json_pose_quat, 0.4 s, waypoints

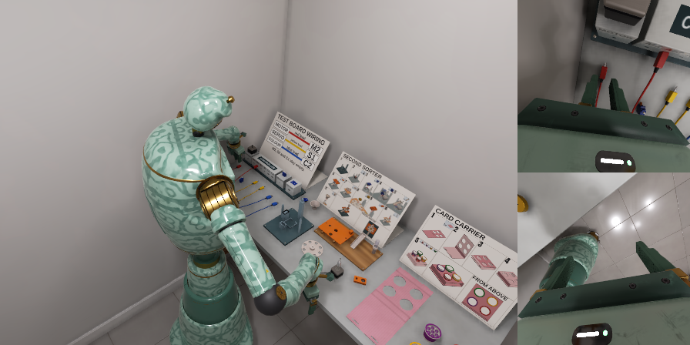R 315 -355 62, 0 0 -100, 0 -100 0, 110. L 326 590 67, 17 14 -97, 37 -93 -7, 22. Base. Camera -132 -1001 1300, 27 73 -63, 94 -33 2
{"right": {"position": [0.315, -0.355, 0.062], "rotation": [0.000, 1.000, 0.001, 0.000], "gripper": 0.110}, "left": {"position": [0.326, 0.590, 0.067], "rotation": [0.053, -0.976, -0.184, -0.100], "gripper": 0.022}, "base": [0.000, 0.000, 0.000]}

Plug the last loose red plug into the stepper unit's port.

{"left": {"position": [0.327, 0.593, 0.051], "rotation": [0.068, -0.975, -0.189, -0.091], "gripper": 0.026}}
